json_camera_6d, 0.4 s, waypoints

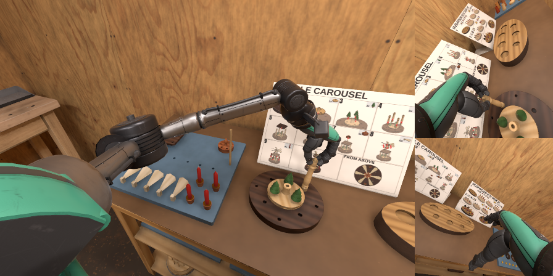R 548 157 42, 20 66 72, 56 -68 47, 96, tips 15 -12 123, 21 106 124, 4 106 125, -13 107 122, -28 104 102. L 291 61 516, 6 80 59, -99 11 -6, 9, tips 15 -35 124, 23 -58 125, 6 -61 125, -10 -43 56, -22 -41 51. Base. Head 36 32. Camera 510, -5 -81 -58
{"right": {"position": [0.548, 0.157, 0.042], "rotation": [-0.806, -0.310, 0.505, 0.558, -0.683, 0.471], "gripper": 0.096, "thumb": [0.015, -0.012, 0.123], "index": [0.021, 0.106, 0.124], "middle": [0.004, 0.106, 0.125], "ring": [-0.013, 0.107, 0.122], "little": [-0.028, 0.104, 0.102]}, "left": {"position": [0.291, 0.061, 0.516], "rotation": [0.114, 0.584, -0.804, -0.992, 0.113, -0.058], "gripper": 0.009, "thumb": [0.015, -0.035, 0.124], "index": [0.023, -0.058, 0.125], "middle": [0.006, -0.061, 0.125], "ring": [-0.010, -0.043, 0.056], "little": [-0.022, -0.041, 0.051]}, "base": [0.000, 0.000, 0.000], "head": [0.636, 0.557]}

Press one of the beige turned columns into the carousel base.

{"right": {"position": [0.548, 0.156, 0.042], "rotation": [-0.804, -0.315, 0.504, 0.562, -0.677, 0.475], "gripper": 0.096, "thumb": [0.015, -0.012, 0.123], "index": [0.021, 0.106, 0.124], "middle": [0.004, 0.106, 0.125], "ring": [-0.013, 0.107, 0.122], "little": [-0.028, 0.104, 0.102]}, "left": {"position": [0.291, 0.060, 0.516], "rotation": [0.104, 0.576, -0.811, -0.993, 0.099, -0.056], "gripper": 0.011, "thumb": [0.015, -0.034, 0.124], "index": [0.024, -0.060, 0.125], "middle": [0.006, -0.062, 0.125], "ring": [-0.010, -0.043, 0.056], "little": [-0.021, -0.041, 0.051]}, "base": [0.000, 0.000, 0.000], "head": [0.636, 0.557]}
